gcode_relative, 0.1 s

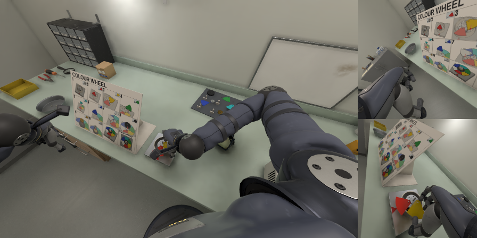R 396 -99 80, 9 16 -98, 99 -6 8, 27, tips 16 18 107, 16 76 108, 6 44 66, -10 42 58, -22 41 53. L 520 259 179, 0 0 -100, -94 -34 0, 30, tips 16 -16 107, 16 -78 107, 6 -43 74, -10 -40 66, -21 -39 60. Head -24 50. Camera 121 -31 602, 59 -26 -77, -41 -91 0

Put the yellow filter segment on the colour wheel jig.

T1 G91 G1 X0.6 Y1.2 Z-5.2 A0.4 B-0.2 C1.0 S12.2
T2 G91 G1 X0.0 Y0.0 Z0.0 A0.0 B0.0 C0.0 S30.5
